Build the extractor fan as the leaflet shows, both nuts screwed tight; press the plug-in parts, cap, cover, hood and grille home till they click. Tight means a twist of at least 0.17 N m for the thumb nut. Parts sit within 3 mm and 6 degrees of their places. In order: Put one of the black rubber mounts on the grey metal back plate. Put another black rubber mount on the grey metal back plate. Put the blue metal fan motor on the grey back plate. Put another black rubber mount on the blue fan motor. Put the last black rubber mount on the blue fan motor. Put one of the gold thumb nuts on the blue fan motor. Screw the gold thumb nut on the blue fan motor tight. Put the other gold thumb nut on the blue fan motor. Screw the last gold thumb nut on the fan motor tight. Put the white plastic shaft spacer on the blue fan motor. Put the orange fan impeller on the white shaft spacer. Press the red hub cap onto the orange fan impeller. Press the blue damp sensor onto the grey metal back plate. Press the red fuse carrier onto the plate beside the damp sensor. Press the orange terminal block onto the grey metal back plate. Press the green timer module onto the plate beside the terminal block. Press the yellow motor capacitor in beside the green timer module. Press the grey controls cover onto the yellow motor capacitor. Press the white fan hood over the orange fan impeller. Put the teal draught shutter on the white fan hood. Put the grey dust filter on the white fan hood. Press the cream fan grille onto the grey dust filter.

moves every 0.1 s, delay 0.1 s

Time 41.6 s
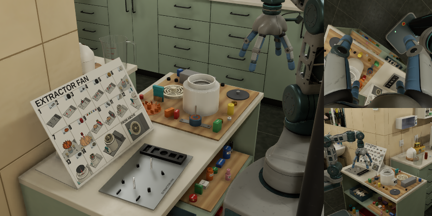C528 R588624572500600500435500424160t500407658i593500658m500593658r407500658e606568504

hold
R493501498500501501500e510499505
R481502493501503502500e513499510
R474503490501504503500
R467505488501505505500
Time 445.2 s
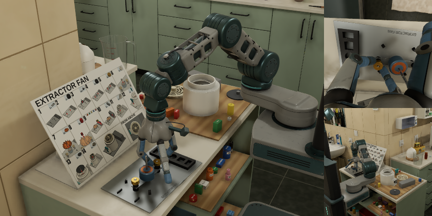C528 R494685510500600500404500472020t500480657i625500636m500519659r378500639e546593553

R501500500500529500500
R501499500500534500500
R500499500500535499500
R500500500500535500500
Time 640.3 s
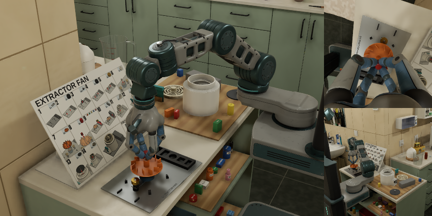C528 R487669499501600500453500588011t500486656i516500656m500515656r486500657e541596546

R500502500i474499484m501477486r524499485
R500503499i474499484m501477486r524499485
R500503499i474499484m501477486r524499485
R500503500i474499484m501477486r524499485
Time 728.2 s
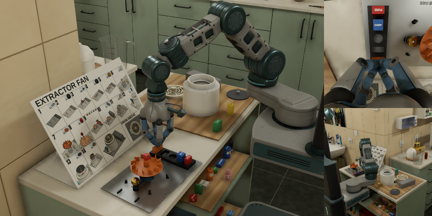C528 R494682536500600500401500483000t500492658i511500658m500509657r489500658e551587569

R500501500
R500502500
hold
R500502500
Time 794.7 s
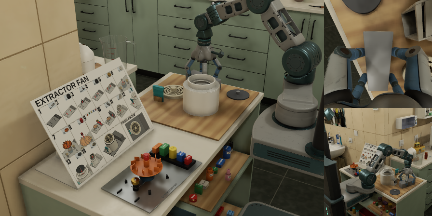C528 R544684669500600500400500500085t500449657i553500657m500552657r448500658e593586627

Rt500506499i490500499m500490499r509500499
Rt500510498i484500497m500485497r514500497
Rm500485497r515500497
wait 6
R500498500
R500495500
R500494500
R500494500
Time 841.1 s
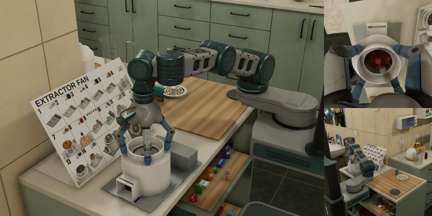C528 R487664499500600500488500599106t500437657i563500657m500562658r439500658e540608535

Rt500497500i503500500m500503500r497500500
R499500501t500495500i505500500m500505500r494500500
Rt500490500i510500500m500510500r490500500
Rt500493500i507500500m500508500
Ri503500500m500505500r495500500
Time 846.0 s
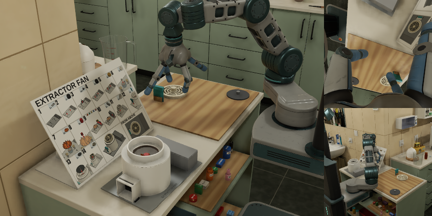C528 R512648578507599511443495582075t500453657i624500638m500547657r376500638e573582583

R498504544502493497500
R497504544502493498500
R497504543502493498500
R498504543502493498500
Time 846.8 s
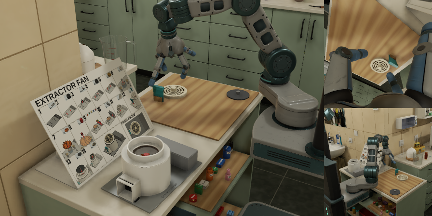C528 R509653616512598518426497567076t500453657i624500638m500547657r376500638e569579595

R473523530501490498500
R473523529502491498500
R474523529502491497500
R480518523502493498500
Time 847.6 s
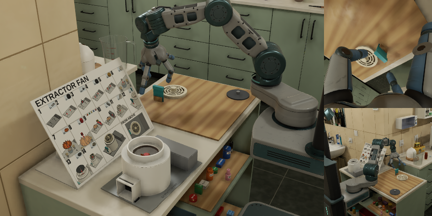C528 R494667633514597522414500552076t500453657i624500638m500547657r376500638e548589599

hold
hold
R500505500t500501500m500498500
R500511500t500504499i498500502m500493499r502500502
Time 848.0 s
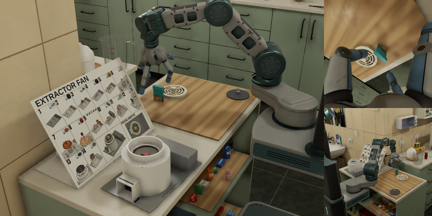C528 R494667633513596523414500552076t500453657i624500638m500547657r376500638e548589599

R500514500t500501500i499500500m500498500r501500500
R500514499t500504500i499500501m500494499r501500501
R500514499t500500501i501500499m500499500r499500499e502509503
R500512500t500504500i498500502m500494499r501500501
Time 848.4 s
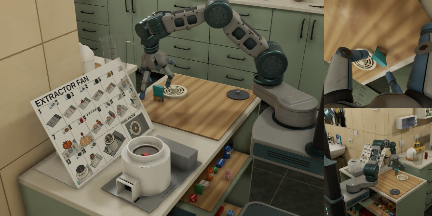C528 R494673633514596523415500552067t500456657i623500639m500542657r377500639e549591600

R500507500t500500501i501500499m500502501r499500499
R500502500
Rt500499500
hold
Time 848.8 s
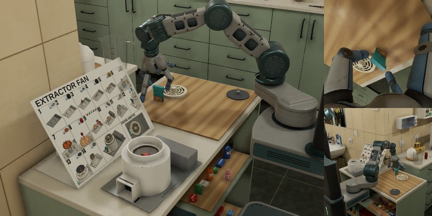C528 R494676633514596523415500552067t500456658i624500638m500543657r376500638e549593601

hold
R499501500
R499502500
R500503500
R500503500
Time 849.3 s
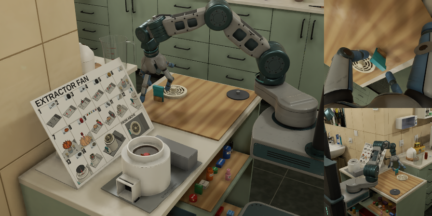C528 R494676633513596523414500552068t500457657i624500638m500543658r376500638e549593601

R500503501
R499503500
R500502500
hold
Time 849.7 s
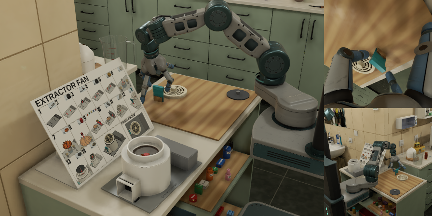C528 R494678633513596523415500552068t500457657i624500638m500543658r376500638e548594601

hold
hold
Rt500505500m500495500
hold
Rt500505500m500495500
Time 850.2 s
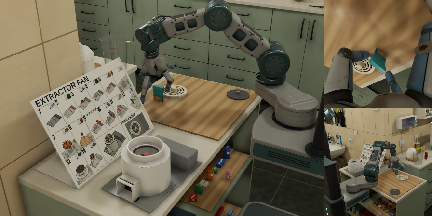C528 R494678633513596523414500552063t500459657i624500638m500541658r376500638e549594601

Rt500505500m500495500
Rt500505500m500495500
Rt500505500m500495500
Rt500505500m500495500
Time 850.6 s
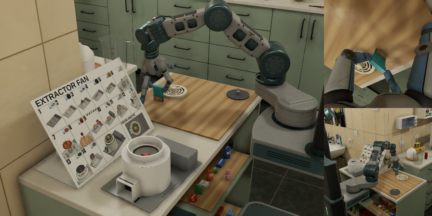C528 R494678633513596523414500552051t500465657i624500638m500535657r376500638e549594601

Rt500505500m500495500
Rt500501499m500497499
Rt500503498i497500503m500493497r501500501
Rt500506497i493500506m500488495r505500505
Rt500508497m500488495r507500506
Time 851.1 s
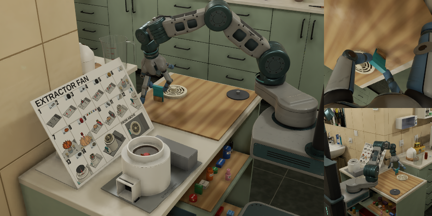C528 R494678633513596523414500552046t500467657i623500639m500533657r377500639e549594601

Ri493500505r507500506
Ri493500505m500489496r507500505
Ri493500505r507500505
Ri493500505r507500505
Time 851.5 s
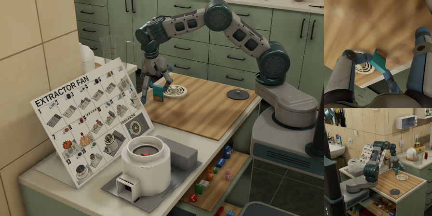C528 R494678633513596523414500552045t500468657i614500646m500532657r385500646e549594601

Ri493500505r507500505
Ri493500504r507500505
Ri493500504
Ri493500504r502500501
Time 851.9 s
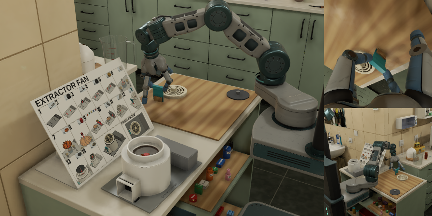C528 R494678633513596523414500552045t500468657i606500651m500532657r393500652e549594601

Ri492500504r498500498
hold
Rr502500501
Rr506500503
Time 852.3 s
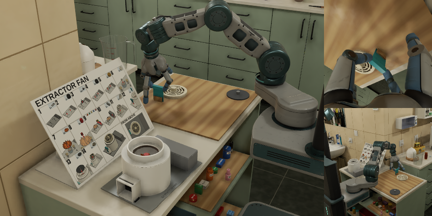C528 R494678633513596523414500552045t500468657i598500655m500532657r393500651e549594601

hold
R500499500
R500497500r505500502
R500495500
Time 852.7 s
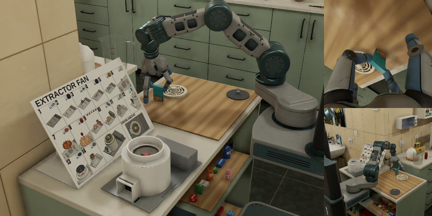C528 R494677633513596523414500552045t500468657i597500656m500532657r399500654e549594601

R500495500
R500494500
R500492500
R500491500
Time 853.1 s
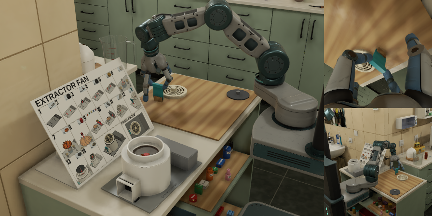C528 R493675633513597523414500552045t500468657i597500656m500532657r402500655e549593601

R500490500
R500490500
R500491500
R500491500
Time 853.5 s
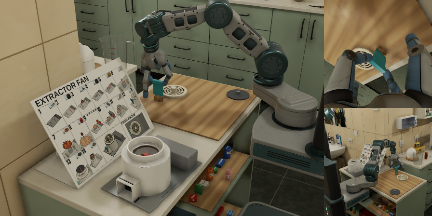C528 R493671633513597522414500552045t500468657i597500656m500532657r402500655e549591600

R500490500
R501490500
R501490500
R500492500
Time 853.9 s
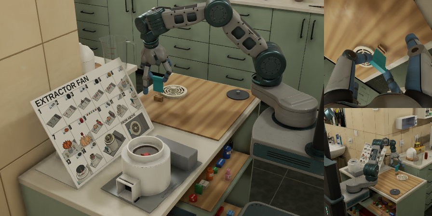C528 R494667633513597522414500552045t500468657i597500656m500532657r402500655e548589599

hold
R500500500
hold
hold
R507492493
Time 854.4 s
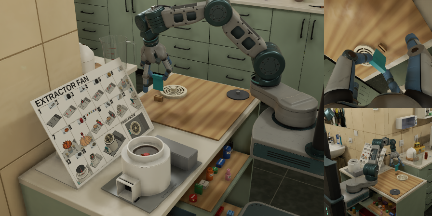C528 R494665633513597523414500552045t500468657i597500656m500532657r402500655e548589599

R514483486
R518478482
R517480482
R517480483
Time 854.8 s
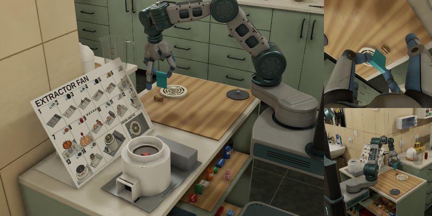C528 R498659628513597523414499552045t500468657i597500656m500532657r402500655e554584597

R517480482499500499500
R517485475
R516491468500501499500
R515493465500502499500
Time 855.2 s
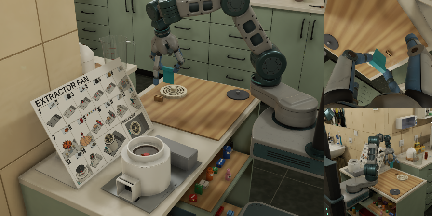C528 R505651620513597522414500552045t500468657i597500656m500532657r402500655e561578593

R515493464500502499500
R515493465
R515492465500502500500
R515492465
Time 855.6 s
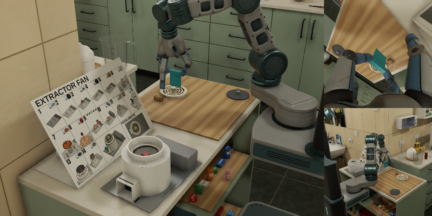C528 R512648605514596523415499553045t500468657i597500656m500532657r402500655e568575588

R515493465499502499500e507499490
R516493465499502499500
R516493464
R515493464500502499500
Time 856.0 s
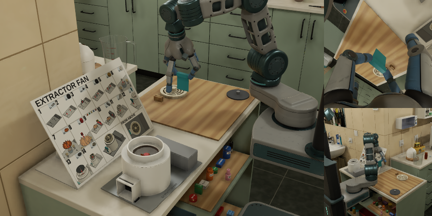C528 R519645590514597522417499556045t500468657i597500656m500532657r402500655e572573584

R513493467
R508496480
hold
hold
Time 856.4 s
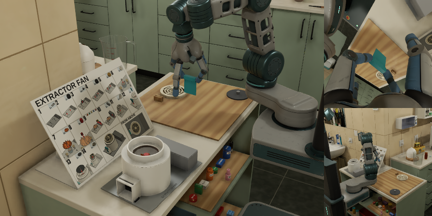C528 R524642577515597522418499557045t500468657i597500656m500532657r402500655e573572580

hold
B500500499
B497500493
B491500480
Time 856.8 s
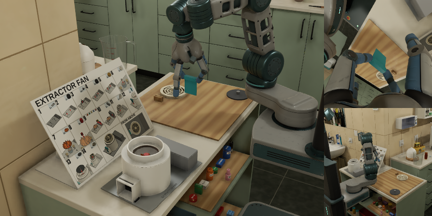C528 R524642577515596522418500557045t500468657i597500656m500532657r402500655e573572580

B484500465
R502499501 B479501453
B475501443
B471502436
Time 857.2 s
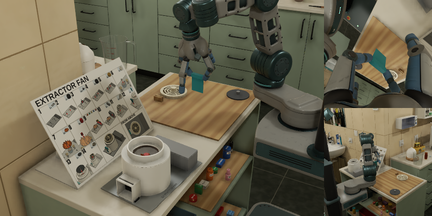C528 R533642583517596520424500565045t500468657i597500656m500532657r402500655e582572582

B469502431
R501500500500501501500 B468502429
B468502430
B470502433
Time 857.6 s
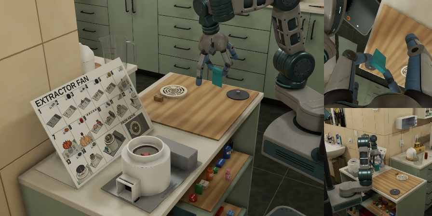C528 R553642595521597516440500580045t500468657i597500656m500532657r402500655e601572583

B473502441
B477501451
R499500500 B483501463
B489501475
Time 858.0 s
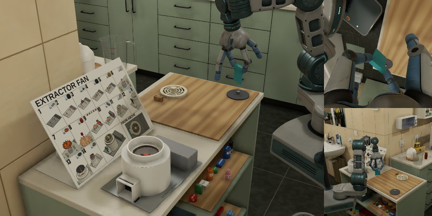C528 R573642601523597512456500590045t500468657i597500656m500532657r402500655e618572580

R499500500 B494500488
R499500499 B496500503
R499500499500499499500 B493500517
B487500532
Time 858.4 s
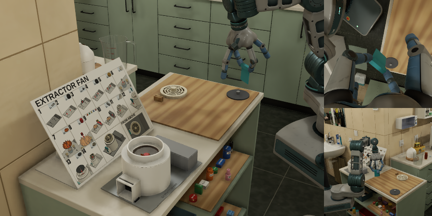C528 R577642601523597510460500592045t500468657i597500656m500532657r402500655e621572579

R500499498500500500500 B481499546
B476499557
R500500499 B472499564
B470498571
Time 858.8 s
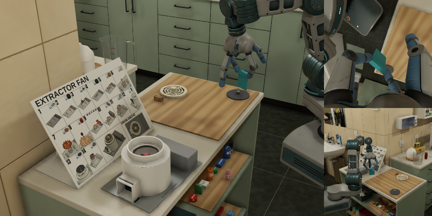C528 R572642584522597513448500586045t500468657i597500656m500532657r402500655e618572567

R500500499 B468498576
B468498574
B470498569
B473498564
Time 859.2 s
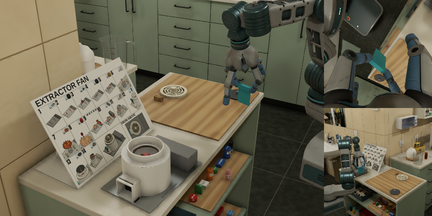C528 R569642553519597518431500572045t500468657i597500656m500532657r402500655e618572547

B476498555
B481499543
R500500501 B486499529
R499500502 B492499515
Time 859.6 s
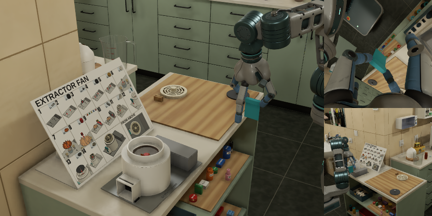C528 R571642529515597521420500559045t500468657i597500656m500532657r402500655e620572532

R500500502 B499500507
B506500512
B513500526
B519500541
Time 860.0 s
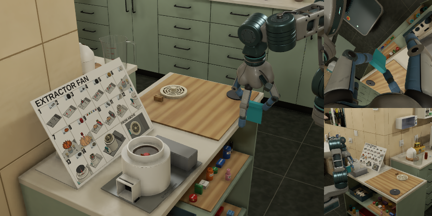C528 R571642525514597522417500556045t500468657i597500656m500532657r402500655e620572529

R499500499 B523501553
B527501562
B530501568
R500500500 B532502572
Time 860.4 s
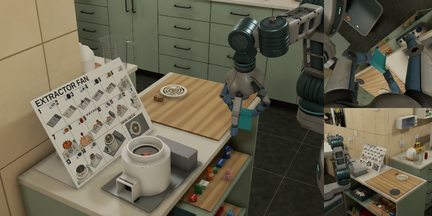C528 R559642513511597523410500543045t500468657i597500656m500532657r402500655e607572525

B532502574
B531502570
R500500500 B528502564
B525501556
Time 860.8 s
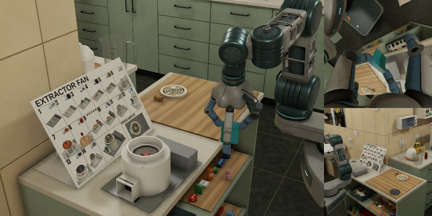C528 R546642493506597525402500522045t500468657i597500656m500532657r402500655e591572515

B521501545
R500500501 B515501534
B509500521
R501499501 B504500505
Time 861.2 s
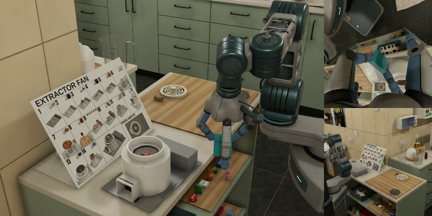C528 R540642478502597526400500507045t500468657i597500656m500532657r402500655e581572506

B504500490
B509500475
R499500501 B515500461
B520499450
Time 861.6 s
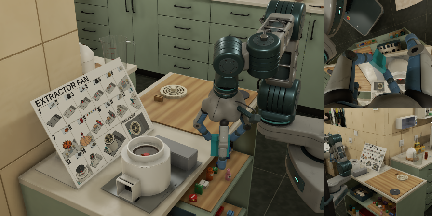C528 R538642480502597526400500509045t500468657i597500656m500532657r402500655e578572507

R499500502 B523499440
B526498434
B529498430
B530498429
